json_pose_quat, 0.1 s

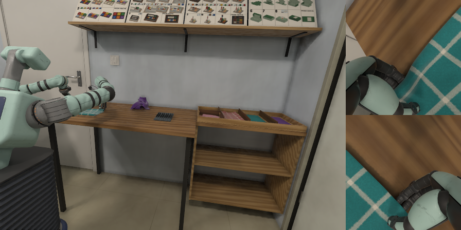R 680 -134 825, -49 -1 -87, 87 1 -49, 19, tips 12 24 104, 18 55 105, 3 55 105. L 649 119 822, -36 0 -93, -93 0 36, 23, tips 12 -22 104, 18 -57 105, 3 -57 105. Base. Camera -497 -849 1158, 95 13 -27, 15 -99 6
{"right": {"position": [0.680, -0.134, 0.825], "rotation": [0.178, -0.679, -0.689, 0.180], "gripper": 0.019, "thumb": [0.012, 0.024, 0.104], "index": [0.018, 0.055, 0.105], "middle": [0.003, 0.055, 0.105]}, "left": {"position": [0.649, 0.119, 0.822], "rotation": [0.128, 0.694, -0.697, -0.130], "gripper": 0.023, "thumb": [0.012, -0.022, 0.104], "index": [0.018, -0.057, 0.105], "middle": [0.003, -0.057, 0.105]}, "base": [0.000, 0.000, 0.000]}

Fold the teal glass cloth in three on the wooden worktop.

{"right": {"position": [0.682, -0.135, 0.825], "rotation": [0.168, -0.681, -0.692, 0.170], "gripper": 0.021, "thumb": [0.012, 0.023, 0.104], "index": [0.018, 0.056, 0.105], "middle": [0.003, 0.056, 0.105]}, "left": {"position": [0.647, 0.119, 0.821], "rotation": [0.111, 0.697, -0.700, -0.110], "gripper": 0.028, "thumb": [0.012, -0.019, 0.104], "index": [0.018, -0.060, 0.105], "middle": [0.003, -0.060, 0.105]}}
